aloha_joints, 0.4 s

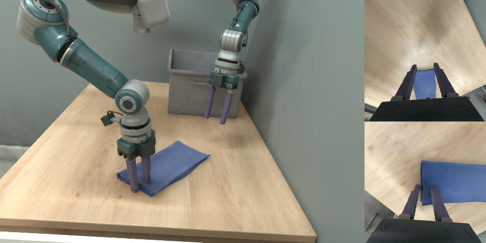R joints 49 33 -90 66 -107 53 -150, 330 -174 16, -2 14 -99, -11 98 14, 30. L joints 78 38 -120 100 73 -48 -14, 302 134 100, 2 -14 -99, 99 12 0, 45. Torso joints 511. Camera 776 -546 447, -61 68 -41, 71 69 9
[1.359, 0.658, -2.090, 1.748, 1.280, -0.842, -0.236, 0.56, 0.860, 0.570, -1.571, 1.154, -1.863, 0.918, -2.626, 0.37, 0.511]

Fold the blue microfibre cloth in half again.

[1.361, 0.660, -2.089, 1.752, 1.280, -0.843, -0.235, 0.56, 0.850, 0.564, -1.567, 1.134, -1.848, 0.905, -2.649, 0.00, 0.511]
